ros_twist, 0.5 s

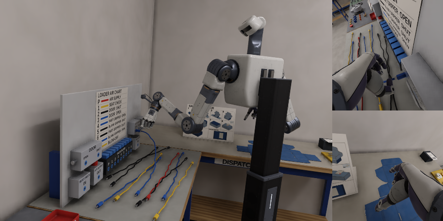R 391 -459 229, 36 4 -93, 10 -99 0, 72, tips 15 -12 123, 15 105 124, 6 43 74, -10 40 66, -22 39 60. L 493 421 184, 31 15 -94, 71 -69 12, 18, tips 17 -24 107, 17 -70 108, 6 -43 74, -10 -40 66, -22 -39 59. Base. Camera -927 1198 574, 82 -55 -16, -54 -84 7

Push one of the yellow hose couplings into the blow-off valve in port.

right_twist: {linear: {x: 0.000, y: 0.000, z: 0.000}, angular: {x: 0.00, y: 0.00, z: 0.00}}
right_gripper: {position: 0.072}
right_thumb: {thumb_x: 0.000, thumb_y: 0.000, thumb_z: 0.000}
right_index: {index_x: 0.000, index_y: 0.000, index_z: 0.000}
right_middle: {middle_x: 0.000, middle_y: 0.000, middle_z: 0.000}
right_ring: {ring_x: 0.000, ring_y: 0.000, ring_z: 0.000}
right_little: {little_x: 0.000, little_y: 0.000, little_z: 0.000}
left_twist: {linear: {x: -0.031, y: -0.130, z: 0.011}, angular: {x: 0.24, y: 0.10, z: -0.99}}
left_gripper: {position: 0.018}
left_thumb: {thumb_x: 0.000, thumb_y: 0.000, thumb_z: 0.000}
left_index: {index_x: 0.000, index_y: 0.000, index_z: 0.000}
left_middle: {middle_x: 0.000, middle_y: 0.000, middle_z: 0.000}
left_ring: {ring_x: 0.000, ring_y: 0.000, ring_z: 0.000}
left_little: {little_x: 0.000, little_y: 0.000, little_z: 0.000}
cmd_vel: {linear: {x: 0.000, y: 0.000}, angular: {z: 0.000}}
